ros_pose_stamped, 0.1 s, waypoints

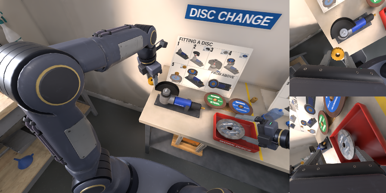R 419 -343 80, 46 62 -64, -38 -51 -77, 110. L 474 111 217, 17 -14 -98, -63 -77 0, 43. Camera 45 21 623, 61 18 -77, 29 -96 0
right_pose: {position: {x: 0.4193, y: -0.3430, z: 0.0802}, orientation: {x: -0.858, y: 0.286, z: -0.133, w: 0.404}}
right_gripper: {position: 0.1100}
left_pose: {position: {x: 0.4737, y: 0.1111, z: 0.2173}, orientation: {x: 0.936, y: -0.335, z: 0.103, w: 0.036}}
left_gripper: {position: 0.0427}

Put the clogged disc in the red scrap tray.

right_pose: {position: {x: 0.4111, y: -0.3505, z: 0.0752}, orientation: {x: -0.860, y: 0.282, z: -0.133, w: 0.404}}
left_pose: {position: {x: 0.4737, y: 0.1116, z: 0.2171}, orientation: {x: 0.938, y: -0.330, z: 0.103, w: 0.035}}
left_gripper: {position: 0.0317}
